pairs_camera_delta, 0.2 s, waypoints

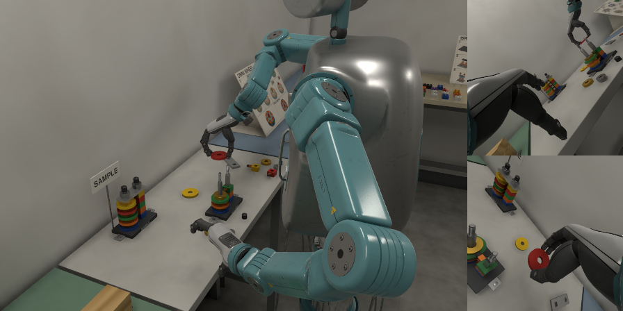R -50 -9 1323, -1 90 44, -98 -9 17, 48, tips 15 12 124, 21 76 126, 4 75 126. L -56 224 978, -41 48 78, 49 83 -25, 96, tips 15 12 123, 21 -106 124, 4 -106 125. Base. Camera 710, 0 -90 -44

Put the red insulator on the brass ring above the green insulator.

R: position x=-3 y=-7 z=-30 rotation rx=+0.0 ry=-1.8 rz=-0.9 grip=-15 thumb thumb_x=+0 thumb_y=+4 thumb_z=-1 index index_x=+0 index_y=-3 index_z=+0 middle middle_x=+0 middle_y=-1 middle_z=+0 | L: position x=+0 y=+0 z=+0 | base forward=+0 left=+0 turn_left=+0.0
